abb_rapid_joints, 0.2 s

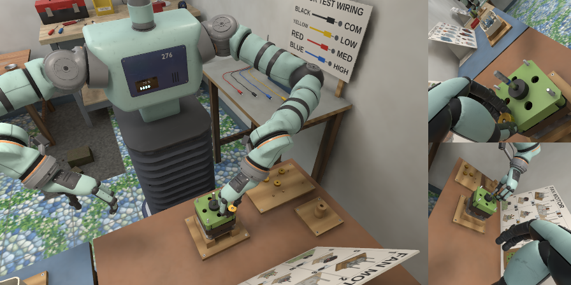R joints 42 86 -27 121 122 -70 3, 423 -253 212, 0 0 -100, 51 86 0, 65, tips 12 1 104, 20 78 105, 5 79 105. L joints 73 43 -62 91 109 -67 -5, 508 29 122, 0 1 -100, -17 98 1, 8, tips 16 -28 104, 19 -49 105, 5 -48 104. Torso joints 244. Base. Camera 833 -146 664, -69 30 -66, 43 90 -5
T_ROB_R: MoveAbsJ [41.8,86.1,-26.5,121.4,121.9,-70.2,2.8], vmax, fine, tool0;
T_ROB_R: g_MoveTo 64.7;
T_ROB_R: Set_thumb [12.2,1.1,103.9];
T_ROB_R: Set_index [20.2,78.3,105.3];
T_ROB_R: Set_middle [5.0,78.5,104.9];
T_ROB_L: MoveAbsJ [72.7,43.1,-61.8,91.3,108.8,-67.2,-5.3], vmax, fine, tool0;
T_ROB_L: g_MoveTo 7.9;
T_ROB_L: Set_thumb [16.5,-28.0,104.0];
T_ROB_L: Set_index [19.5,-49.4,104.9];
T_ROB_L: Set_middle [5.3,-47.5,104.2];
Set_torso [243.6];
Set_base [0.0,0.0,0.0];

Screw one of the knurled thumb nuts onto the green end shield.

T_ROB_R: MoveAbsJ [41.8,86.1,-26.6,121.3,121.9,-70.2,2.8], vmax, fine, tool0;
T_ROB_R: g_MoveTo 64.8;
T_ROB_R: Set_thumb [12.2,1.0,103.9];
T_ROB_R: Set_index [20.2,78.8,105.3];
T_ROB_R: Set_middle [5.0,78.4,104.9];
T_ROB_L: MoveAbsJ [72.7,43.0,-61.8,91.0,109.0,-67.3,-5.5], vmax, fine, tool0;
T_ROB_L: g_MoveTo 7.8;
T_ROB_L: Set_thumb [16.8,-27.3,103.9];
T_ROB_L: Set_index [19.4,-50.2,104.9];
T_ROB_L: Set_middle [5.3,-48.1,104.6];
Set_base [0.1,-0.1,0.0];
